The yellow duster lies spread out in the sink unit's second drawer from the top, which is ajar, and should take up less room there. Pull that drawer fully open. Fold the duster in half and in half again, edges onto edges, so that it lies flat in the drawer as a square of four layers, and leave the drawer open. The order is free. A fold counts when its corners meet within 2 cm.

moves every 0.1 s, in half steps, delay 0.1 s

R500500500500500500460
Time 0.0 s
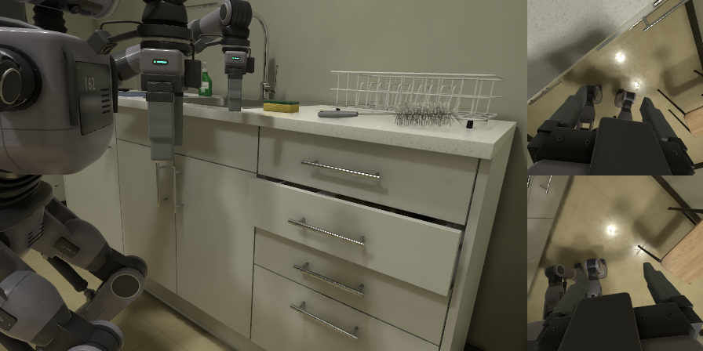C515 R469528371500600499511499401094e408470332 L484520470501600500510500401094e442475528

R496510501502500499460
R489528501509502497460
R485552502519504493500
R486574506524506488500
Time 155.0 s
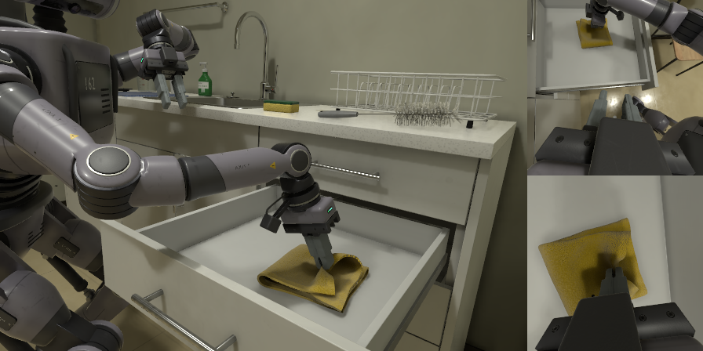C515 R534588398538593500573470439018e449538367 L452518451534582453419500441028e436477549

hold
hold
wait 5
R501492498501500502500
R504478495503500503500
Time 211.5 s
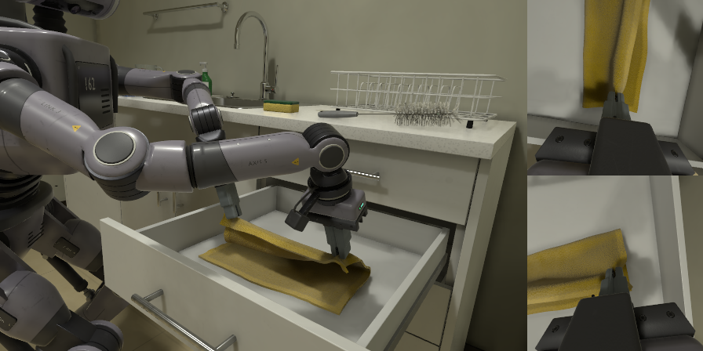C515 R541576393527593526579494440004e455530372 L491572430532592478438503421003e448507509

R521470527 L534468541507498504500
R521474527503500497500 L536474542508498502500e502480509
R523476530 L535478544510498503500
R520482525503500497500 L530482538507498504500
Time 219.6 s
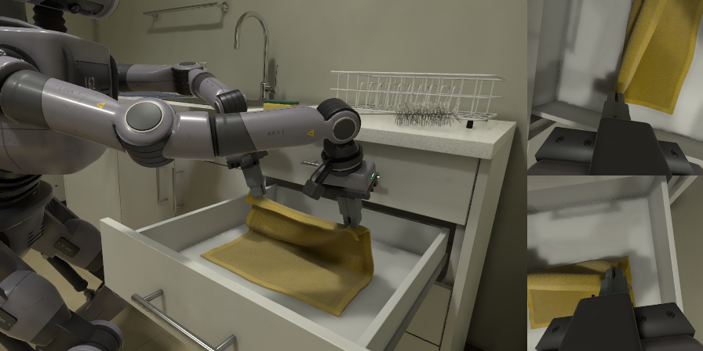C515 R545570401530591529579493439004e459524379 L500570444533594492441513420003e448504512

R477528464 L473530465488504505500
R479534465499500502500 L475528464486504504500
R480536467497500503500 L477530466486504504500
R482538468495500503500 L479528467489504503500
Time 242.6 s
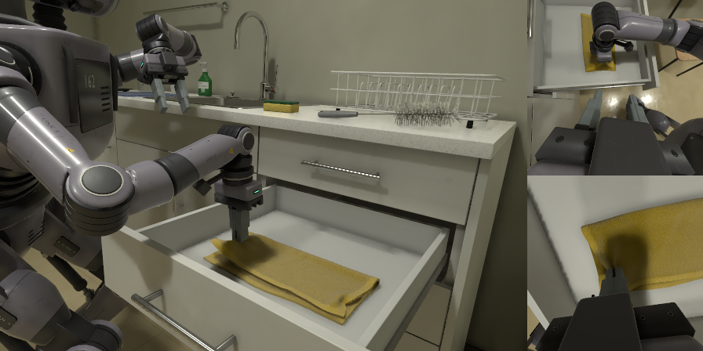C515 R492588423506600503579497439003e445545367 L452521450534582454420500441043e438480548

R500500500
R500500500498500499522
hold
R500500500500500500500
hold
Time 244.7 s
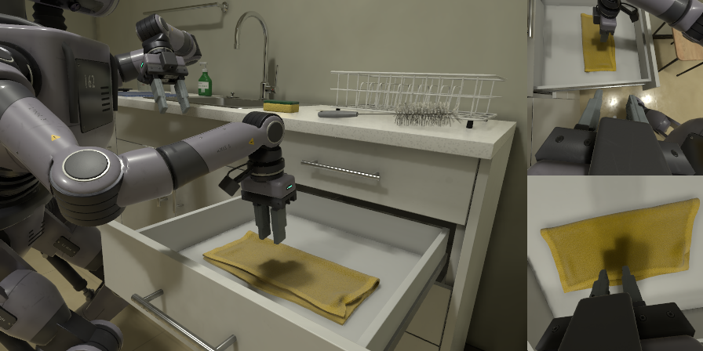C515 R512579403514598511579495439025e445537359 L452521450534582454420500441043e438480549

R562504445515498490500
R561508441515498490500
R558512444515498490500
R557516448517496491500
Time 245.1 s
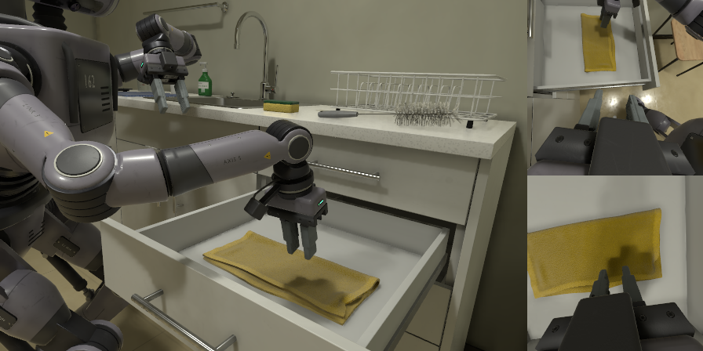C515 R525580390520596521579497439025e446535359 L452521450534582454420500441043e438480549

R548516458515496490500
R533512472510496493500
R519508485506498495500
R507502496502500499500
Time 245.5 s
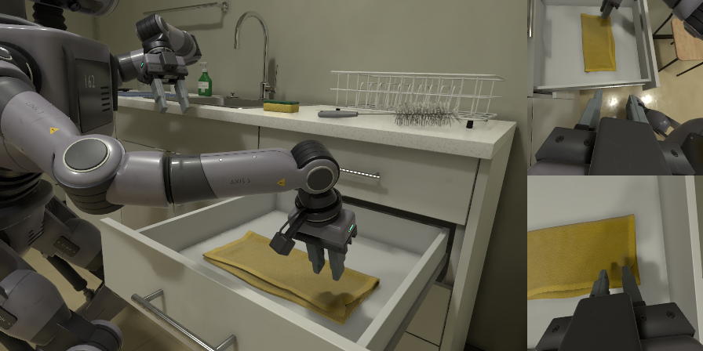C515 R534583382525592531581498441025e449533362 L452521450534582454420500441043e438480549

hold
R499500502
hold
R501510498
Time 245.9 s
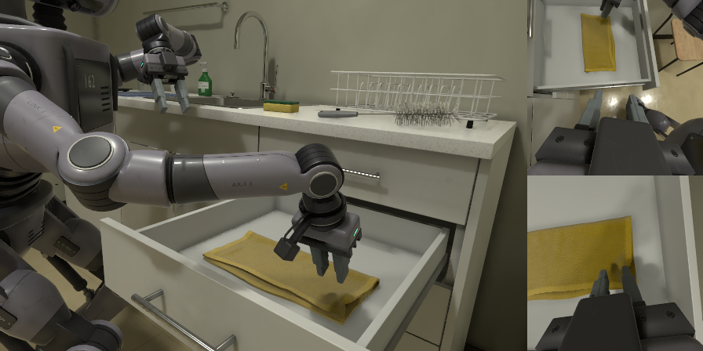C515 R534584382525591532581498441025e449533362 L452521450534582454420500441043e438480548

R502528494501498502500
R502540492
R504538493502500501500
R503530497
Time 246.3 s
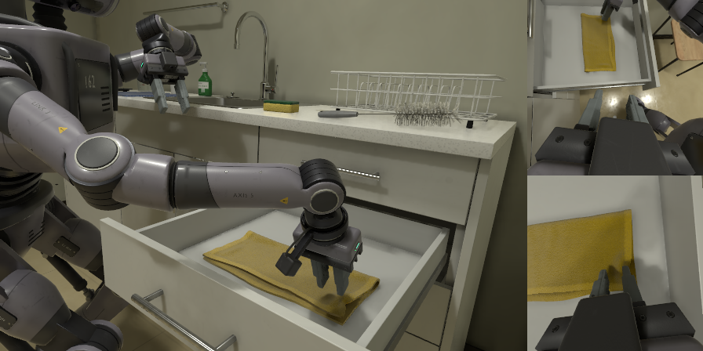C515 R534591381524591533581500442025e450534365 L452521450534582454420500441043e438480548

R501522498
R500516500
R500512500
R500508500
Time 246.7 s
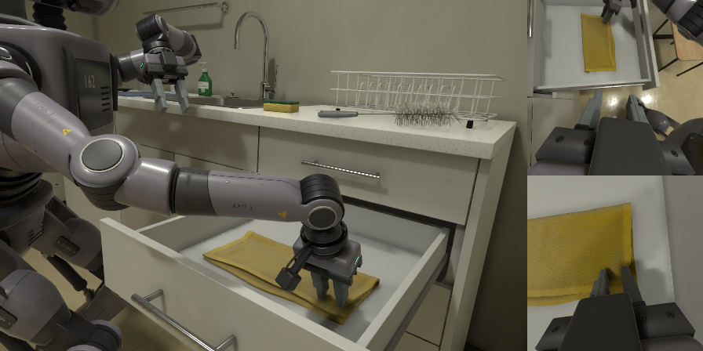C515 R534594380524591533581500441025e450534366 L452521450534582454420500441043e438480548

R500506500
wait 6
R500502500500500500490
R500502500500500500490
R500502500500500500490
hold
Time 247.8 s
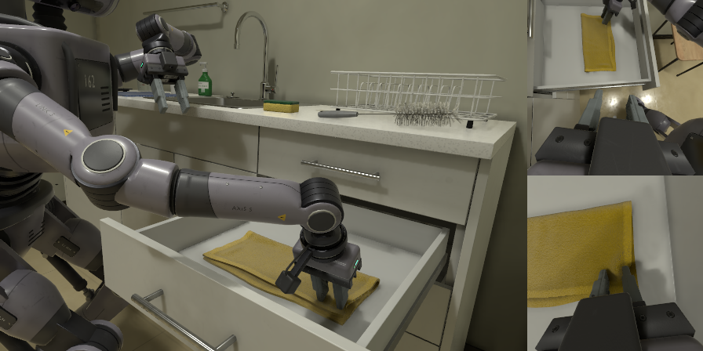C515 R534595380524591533581500441026e450535367 L452521451534582454420500441043e438480549

hold
R500502500500500500492
R500502500500500500492
R500500500500500500492
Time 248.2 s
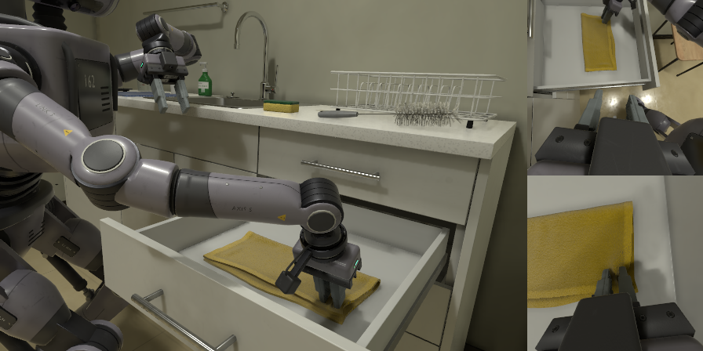C515 R534595380524591533581499441006e450535367 L452521451534582454420500441043e438480549

hold
R500502500500500500495
R500502500
hold
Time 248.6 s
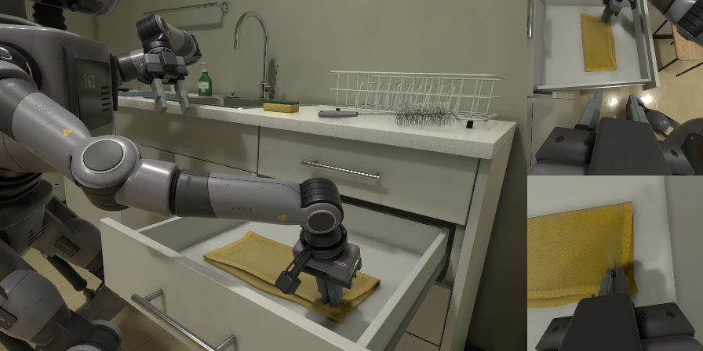C515 R534595380524591533581499442004e450535367 L452521451534582454420500441043e438480549

hold
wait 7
R500496500
R500486500496500501500
R502476499493502502500
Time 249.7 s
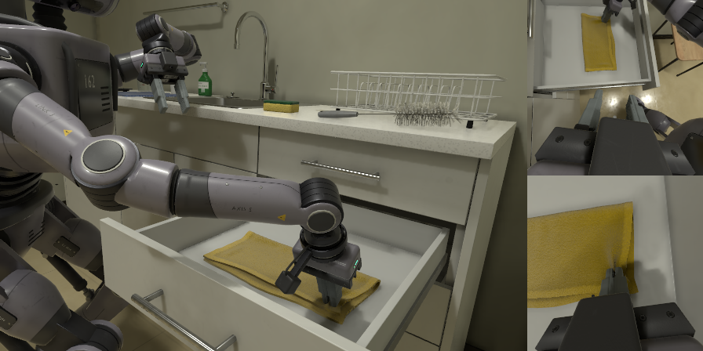C515 R534594380524591532581499441003e450535366 L452521451534582454420500441043e438480549

R506468502491502502500
R507468504491502502500
R507466506489502501500
R505474506491502502500
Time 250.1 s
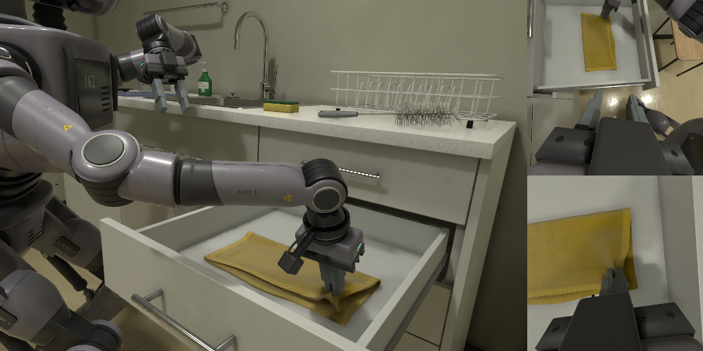C515 R535587381523594525580496440003e451532366 L452521451534582454420500441043e438480548

hold
hold
hold
hold
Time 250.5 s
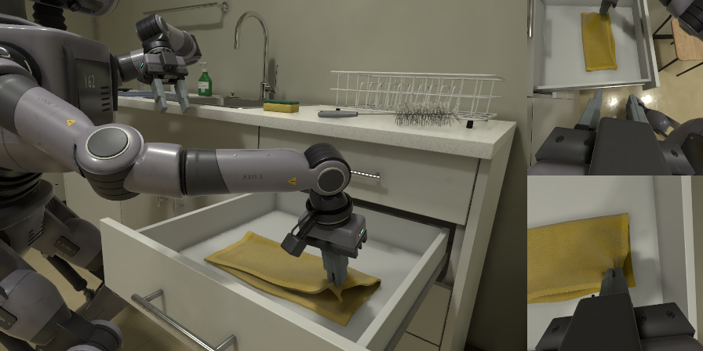C515 R536586381523595523580496440003e452531367 L452521450534582454420500441043e438480549

hold
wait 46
R499506498498500499500
R497510495
R497508495498500499500
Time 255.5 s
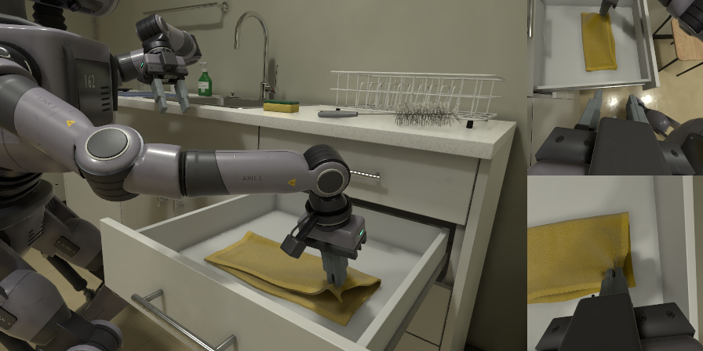C515 R536587381523595523580495440003e452531366 L452521451534582454420500441043e438480548

hold
hold
hold
R500500500499500502525
hold
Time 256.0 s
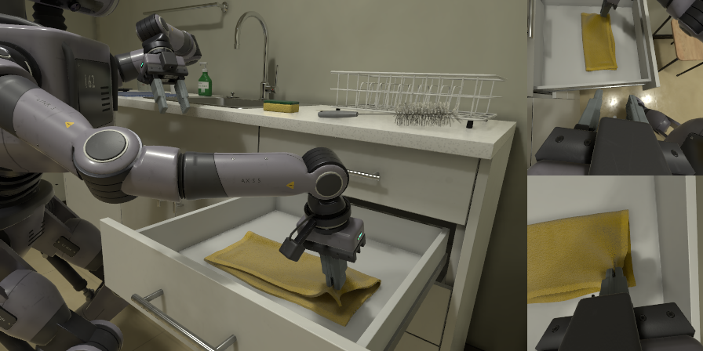C515 R535587381522595522580495440003e452531366 L452521450534582454420500441043e438480549

hold
hold
hold
hold
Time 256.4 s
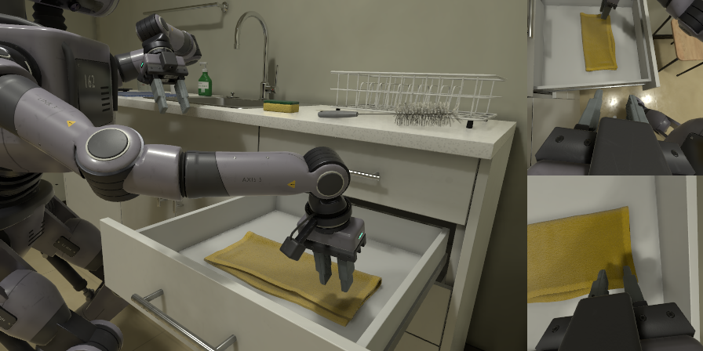C515 R535587381522595522580495440028e452531367 L452521450534582454420500441043e438480549

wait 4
R499496502
R493480510498500501500
R484464520493500504500
R464464537490500507500e492498479
R445474551487502509500
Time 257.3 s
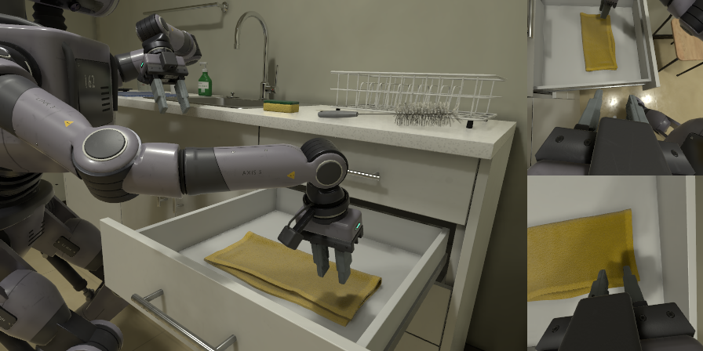C515 R532581385520596518580495441028e451531364 L452521451534582454420500441043e438481549

R434486556486502511500
R431492559486502511500
R431498559488502511500
R429502558491502510500
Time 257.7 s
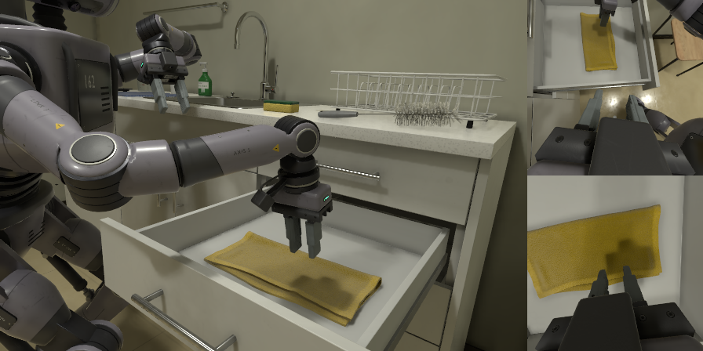C515 R519579396514599509580494440028e448534361 L452521450534582454420500441043e438481549

R429506556493502510500
R430508554495502511500
R427510556495502511500
R427514556493500508500
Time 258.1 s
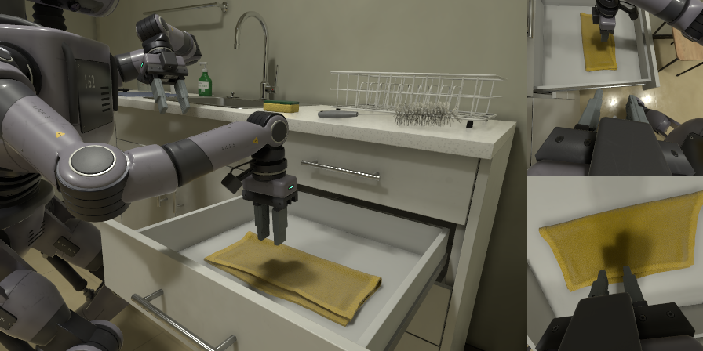C515 R504580409507600504579497439028e446538363 L452521450534582454420500441043e438481549

R430520552493500508500
R438524546495500509500
R454520535
R470514523499500504500
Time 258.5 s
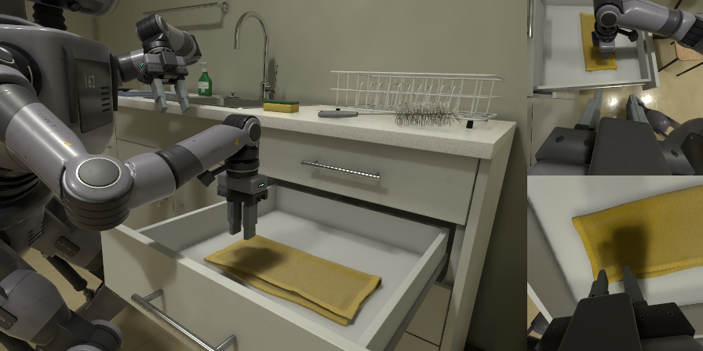C515 R491584420501600500579499439028e445543366 L452521451534582454420500441043e438481548

R486506511
R497502503
hold
hold
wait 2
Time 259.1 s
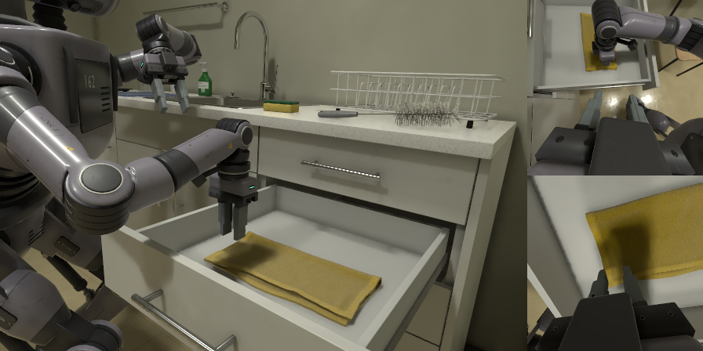C515 R488585422500600500579500439028e445544367 L452521451534582454420500441043e438481549

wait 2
R502508501
R503522503
R501534504
R499538502502498501500
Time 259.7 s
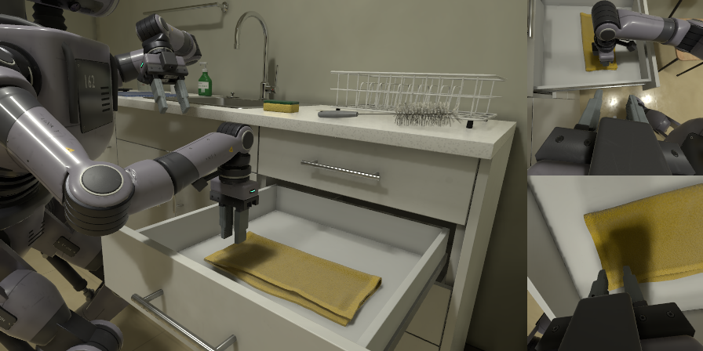C515 R488589422500600499579500439028e445545368 L452521451534582454420500441043e438481549

R499534502
R502526501
R501518502
R500512500
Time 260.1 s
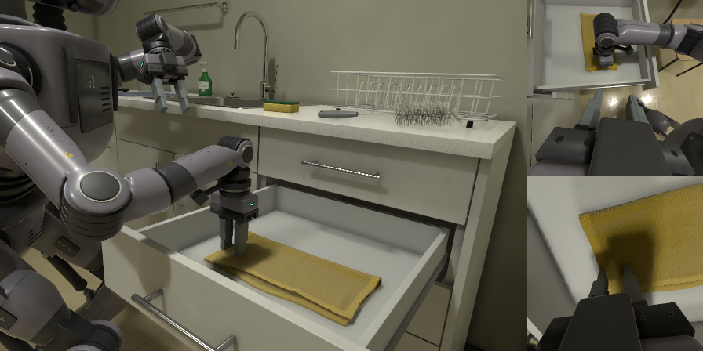C515 R488595422500600500580500440028e443547368 L452521451534582454420500441043e438481549

R500508500
R500506500
R500508500
hold
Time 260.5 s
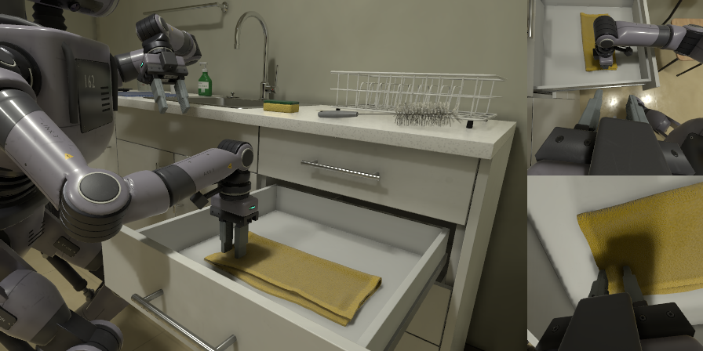C515 R488596422500600500580500440028e443547368 L452521451534582454420500441043e438480549

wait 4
R500506500500500500490
R500506500500500500490
R500506500500500500490
hold
R498506499500500500490
R498506499500500500491
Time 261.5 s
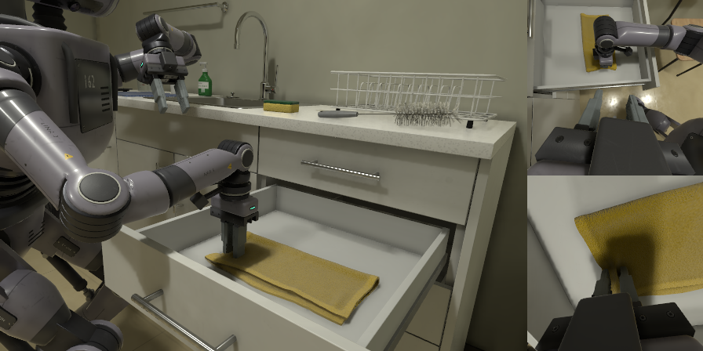C515 R488596422500600500580500439015e443547368 L452521451534582454420500441043e438481549

R498506499499500502493
R498506499499500502495
R498506499500500500495
hold
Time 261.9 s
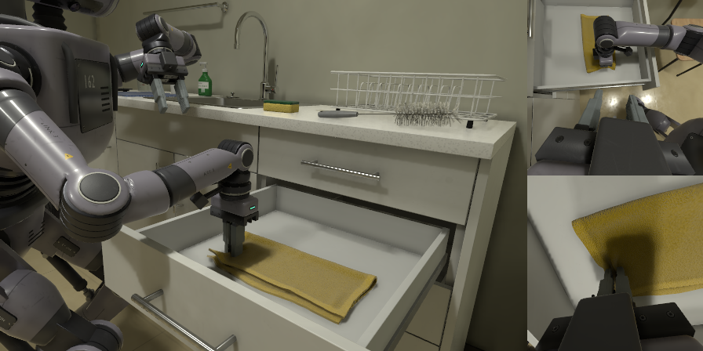C515 R488596422500600501580500439007e443547368 L452521451534582454420500441043e438481549

hold
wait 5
R503496497
R509476490
R518458482
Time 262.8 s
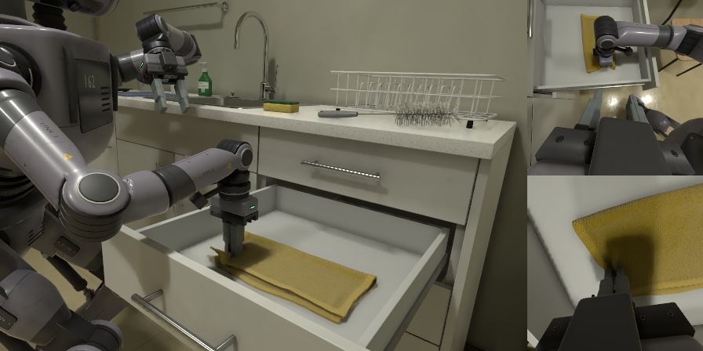C515 R489595422500600501580500440007e443547367 L452521451534582454420500441043e438481549

R523446480
R528446477498502499500
R535452475
R540460470496500499500
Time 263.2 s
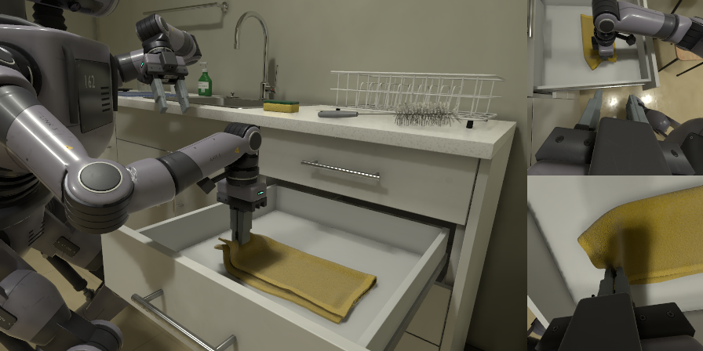C515 R494584417501600500579500439007e447541366 L452521450534582454420500441043e438481548

R544466465497500497500
R548470464
R550470465497500495500
R545474467
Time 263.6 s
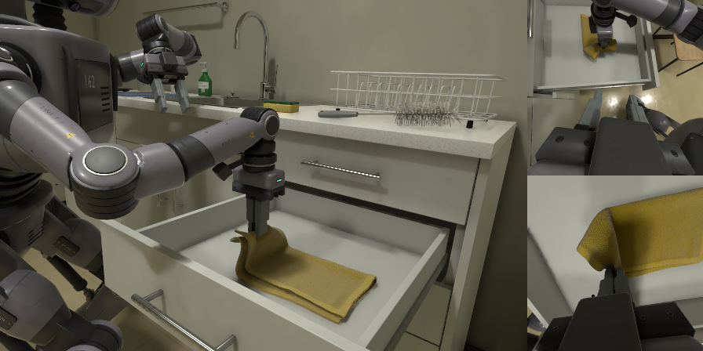C515 R505576409502600498579497439007e450535366 L452521450534582454420500441043e438480548

R538478471497500497500
R527484481
hold
hold
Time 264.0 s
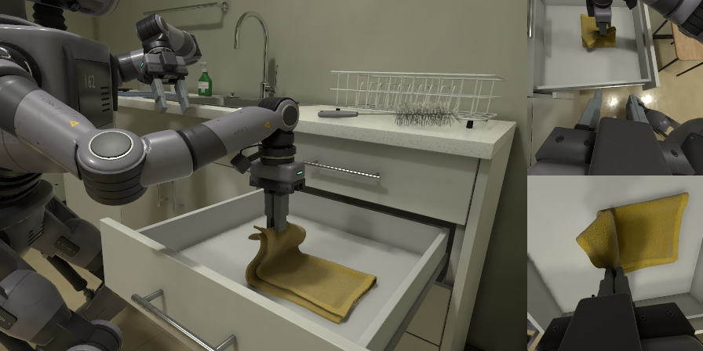C515 R511573405503600497579495439007e452532367 L452521451534582454420500441043e438481548

hold
hold
hold
hold
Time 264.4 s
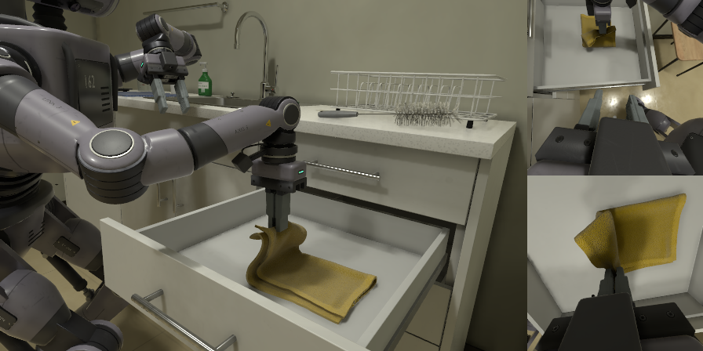C515 R511573405504600497579495439007e452532367 L452521450534582454420500441043e438481549

hold
R516504488499500498500
R534510477497500495500
R544512469496500493500
R546512470496500493500
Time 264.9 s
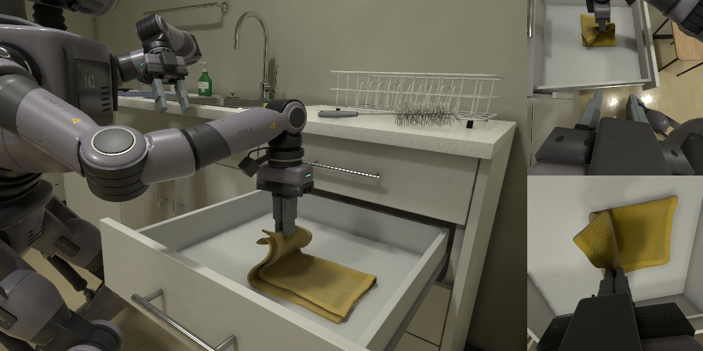C515 R517575400506600495579492439007e452531368 L452521451534582454420500441043e438481549

R546514470496500493500
R544520469
R537520473497500495500
R531516478497500495500
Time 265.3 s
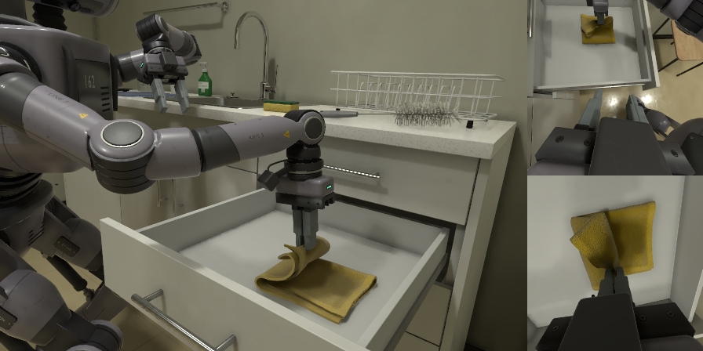C515 R526579394510599493579488439007e454529371 L452521451534582454420500441043e438481548

R519510487
R507504496499500498500
hold
hold
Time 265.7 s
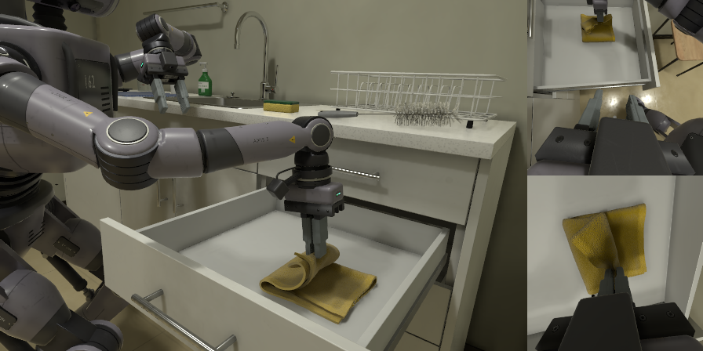C515 R528580392512599492579486440007e455529372 L452521450534582454420500441043e438481548

hold
hold
R510512493499500498500
R522524483
R526532483497500497500
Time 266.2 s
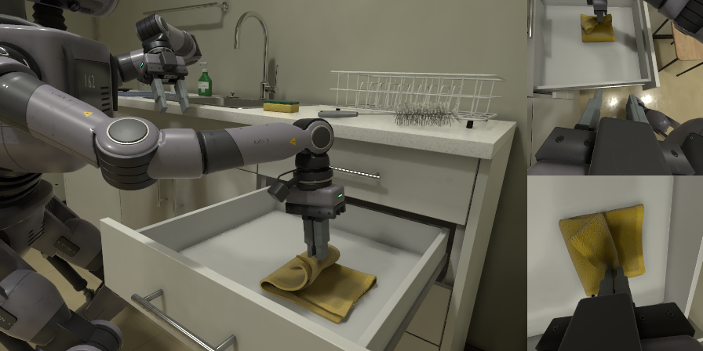C515 R530582390512599491578485440007e455529373 L452521450534582454420500441043e438481549

R523532484497500497500
R520532487497500497500
R519530487
R510518493499500498500
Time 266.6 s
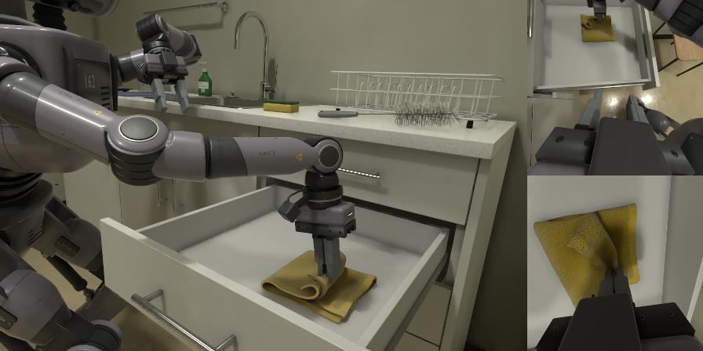C515 R534589387514598489578482440007e457528379 L452521451534582454420500441043e438481548

hold
hold
hold
R498498501
R486482511502500501500
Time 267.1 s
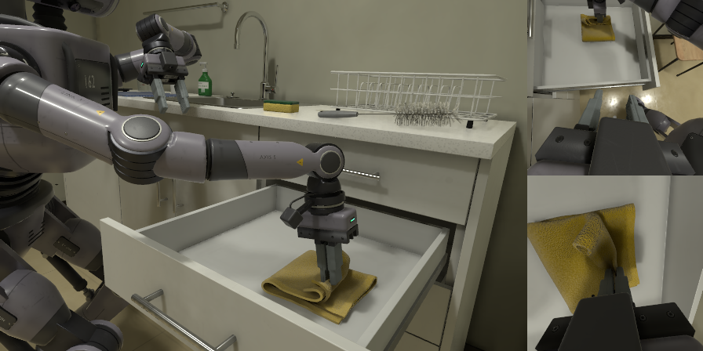C515 R535590387514598489578482440007e457529379 L452521451534582454420500441043e438481549

R473466519501500502500
R464458525503500505500
R462462524505500506500
R469472520
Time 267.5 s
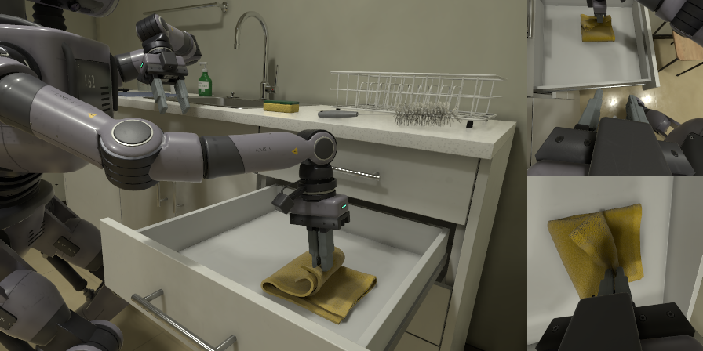C515 R529583391512599491578485440007e455530372 L452521451534582454420500441043e438481549

R481486515
R497502503
R511514491498500499500
R522526483
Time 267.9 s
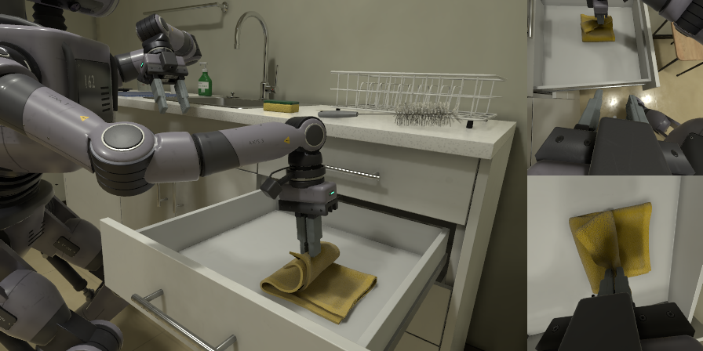C515 R526581393512599492578485440007e454530371 L452521451534582454420500441043e438481549

R528532483499500498500
R526532483499500498500
R521526485497500497500
R515520490
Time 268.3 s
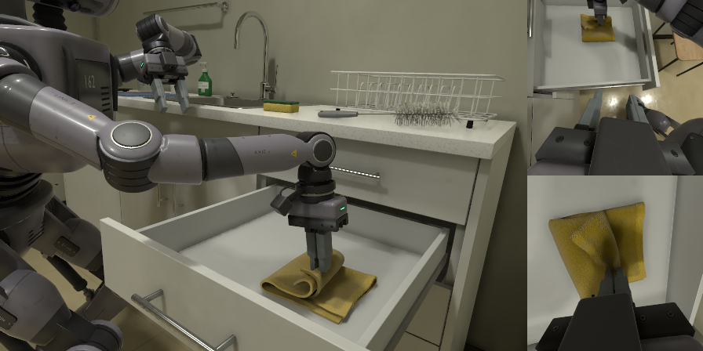C515 R531587389513599490578484440007e456530376 L452521451534582454420500441043e438481549

R510516493499500498500
R506508495
hold
hold
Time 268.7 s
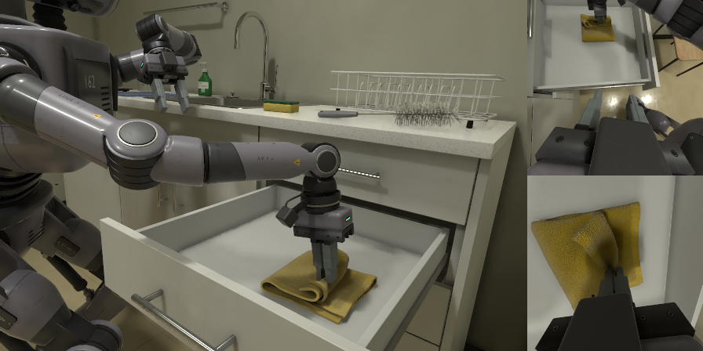C515 R533590388514598489578482440007e456530377 L452521450534582454420500441043e438481548

R498496501
R485478510502500501500
R471458521503500503500e493496469
R460446530505500506500e493492467
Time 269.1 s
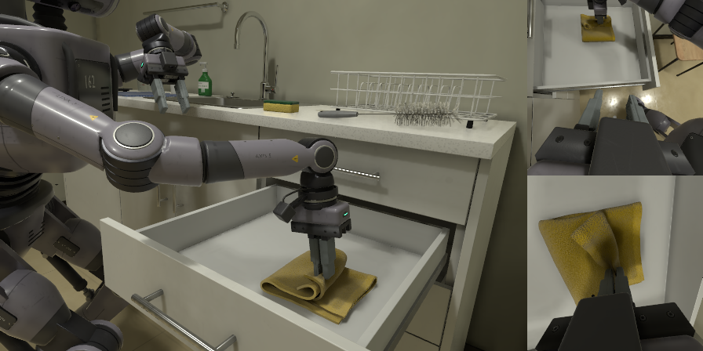C515 R530586390513599490578483440007e455530374 L452521450534582454420500441043e438480548

R452446534504500507500
R451454533504500507500
R451462533
R460476530503500505500
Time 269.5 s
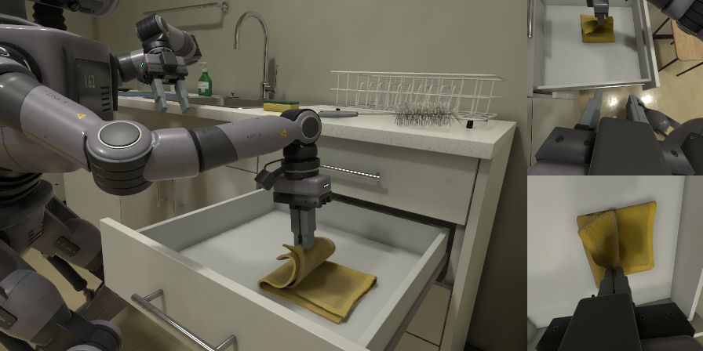C515 R519575399510599493579488440007e453530368 L452521450534582454420500441043e438481549

R473492521503500505500
R491504508
R509514492498500499500
R523520484499500498500
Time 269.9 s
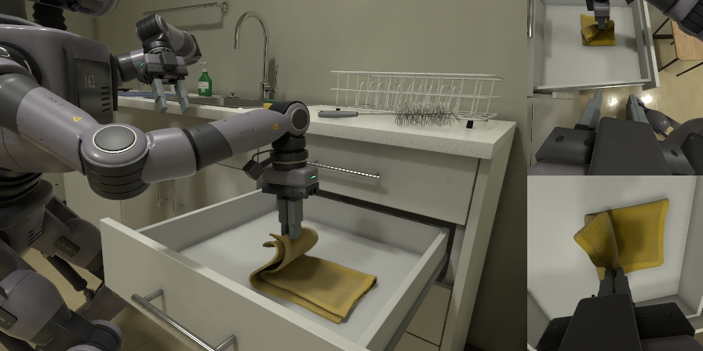C515 R519576399509599493579489439007e452531368 L452521451534582454420500441043e438480549

R531522480499500498500
R531522478497500497500
R527518481497500495500
R515512490
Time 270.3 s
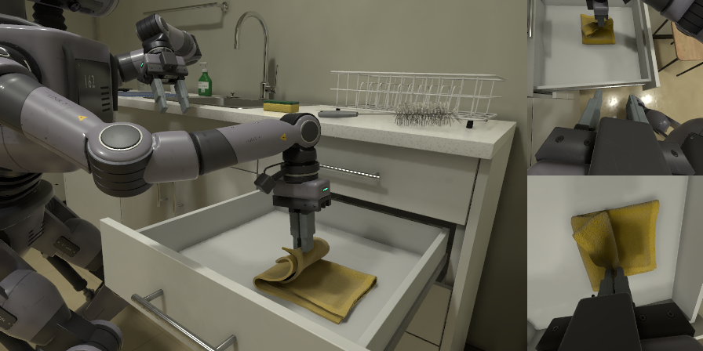C515 R524580395511599492579486440007e453530370 L452521451534582454420500441043e438480549

hold
hold
hold
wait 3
R511504491
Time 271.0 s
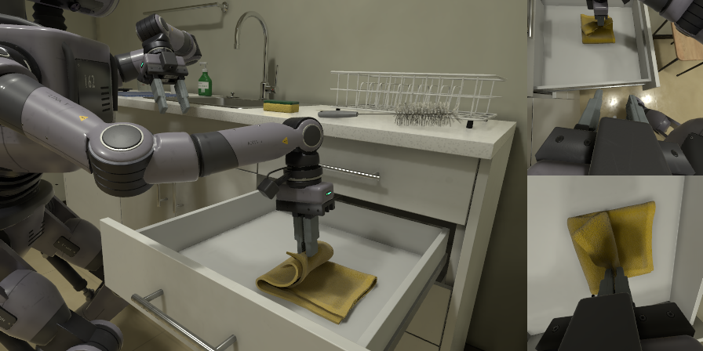C515 R525581395511599492578486440007e454531370 L452521450534582454420500441043e438480548

R522508483498500499500
R525516480497500497500
R524524482
R522530483499500498500
